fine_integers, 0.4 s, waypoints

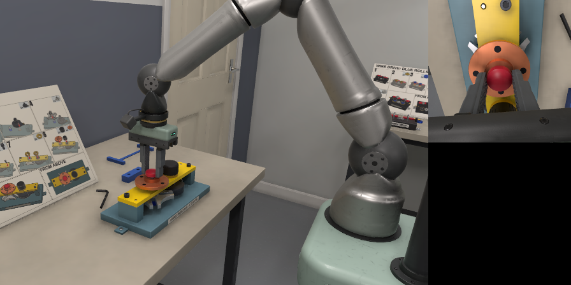R 533 111 975, 0 0 -100, 100 -1 0, 31. Camera 52 833 1360, 38 -86 -33, -90 -43 8
53281,11141,97453,-22270,-22154,42,3057

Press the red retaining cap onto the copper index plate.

53195,11297,97035,-22366,-22045,49,137
